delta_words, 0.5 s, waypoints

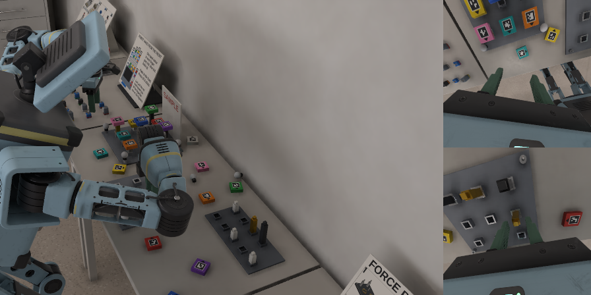R -164 1032 1297, 0 100 0, 47 0 -88, 34. L -407 906 1627, 0 100 0, -3 0 -100, 58. Base. Camera 1114, 3 55 84, 100 -6 0

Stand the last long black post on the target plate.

R right 71 up 44 near 28 L right 0
